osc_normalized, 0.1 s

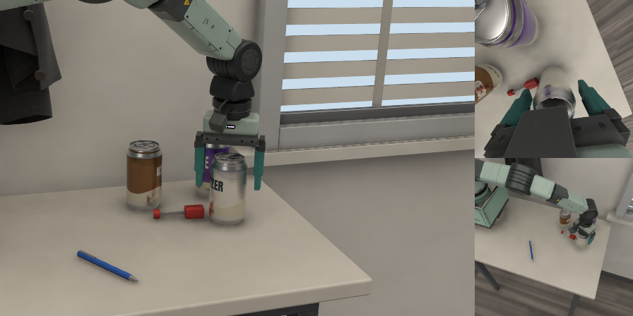R 605 -16 978, 0 0 -100, 91 -42 0, 94. Camera 120 -1267 1476, 35 88 -32, 93 -36 5

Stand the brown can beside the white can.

[-0.003, 0.000, 0.106, 0.000, 0.000, 0.000, -0.99]
